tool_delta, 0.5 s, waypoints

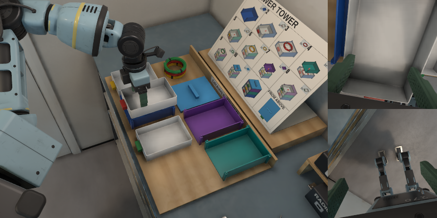R -100 456 25, 0 100 0, -25 0 -97, 110. L -77 674 592, 3 100 -8, 38 -9 -92, 81. Camera 1644, 0 78 63, 100 0 0

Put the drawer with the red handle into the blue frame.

R500500500 L499468521500500500528
